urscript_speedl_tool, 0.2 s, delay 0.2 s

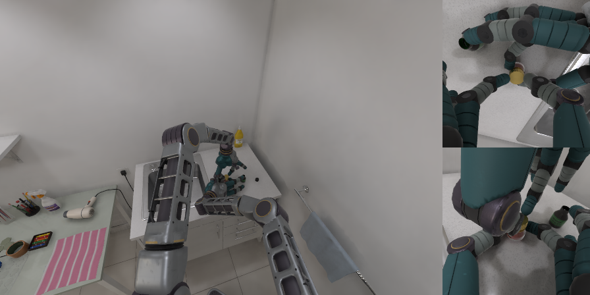R 34 1030 839, 40 34 85, 92 -17 -37, 33, tips 0 -32 231, 37 124 232, 0 30 233, -37 129 229. L 39 985 843, 3 100 3, -79 4 -61, 29, tips 0 31 231, 37 -151 218, 0 -26 233, -37 -150 218. Camera 1057, 0 65 76, 100 0 0

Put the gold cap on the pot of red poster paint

speedl(in_tool([0.000, -0.001, 0.000, 0.00, 0.00, 0.00]), a=5) # right
rq_move(232) # right
set_thumb([0.000, 0.000, 0.000]) # right
set_index([0.000, 0.000, 0.000]) # right
set_middle([0.000, 0.000, 0.000]) # right
set_ring([0.000, 0.000, 0.000]) # right
speedl(in_tool([0.002, -0.002, 0.003, 0.00, 0.00, 0.00]), a=5) # left
rq_move(214) # left
set_thumb([0.000, 0.006, 0.000]) # left
set_index([0.000, 0.000, 0.000]) # left
set_middle([0.000, -0.009, 0.002]) # left
set_ring([0.000, 0.000, 0.000]) # left
